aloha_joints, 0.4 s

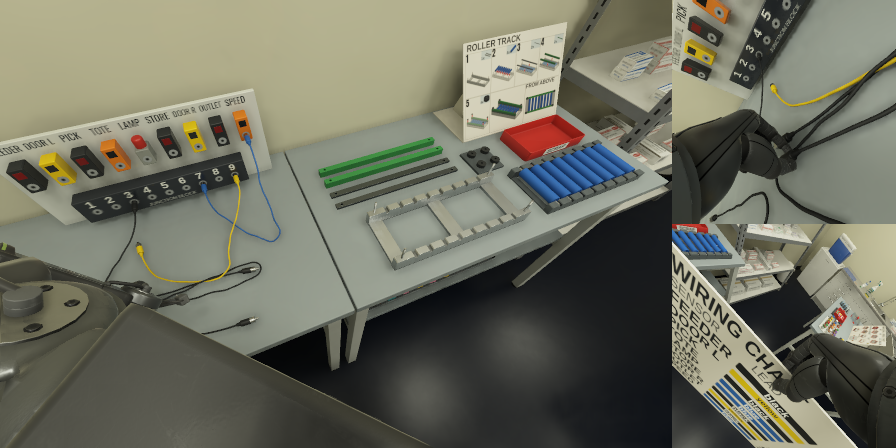R joints 41 113 -44 65 109 -71 -7, 287 -726 1273, -16 11 -98, 83 -52 -19, 0, tips 12 34 104, 18 44 105, 3 43 104, -11 41 102, -23 41 92. L joints 51 89 -127 115 2 -66 138, 168 522 866, -20 17 -96, -52 -85 -4, 1, tips 11 -29 105, 14 -50 106, 6 -36 57, -8 -34 51, -17 -34 46. Torso joints 874. Base. Head 23 54. Camera 118 27 1534, 53 23 -81, 39 -92 0
[0.882, 1.558, -2.221, 2.010, 0.035, -1.156, 2.409, 0.01, 0.011, -0.029, 0.105, 0.014, -0.050, 0.106, 0.006, -0.036, 0.057, -0.008, -0.034, 0.051, -0.017, -0.034, 0.046, 0.718, 1.966, -0.760, 1.143, 1.904, -1.240, -0.126, 0.00, 0.012, 0.034, 0.104, 0.018, 0.044, 0.105, 0.003, 0.043, 0.104, -0.011, 0.041, 0.102, -0.023, 0.041, 0.092, 0.874, 0.000, 0.000, 0.000, 0.400, 0.951]

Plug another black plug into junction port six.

[0.906, 1.695, -2.161, 2.127, 0.052, -1.167, 2.289, 0.00, 0.013, -0.039, 0.102, 0.015, -0.040, 0.103, 0.006, -0.037, 0.054, -0.008, -0.034, 0.049, -0.018, -0.034, 0.044, 0.717, 1.968, -0.757, 1.144, 1.903, -1.242, -0.125, 0.00, 0.012, 0.063, 0.088, 0.016, 0.023, 0.093, 0.004, 0.037, 0.101, -0.010, 0.036, 0.099, -0.023, 0.041, 0.092, 0.874, 0.000, 0.000, 0.000, 0.400, 0.951]
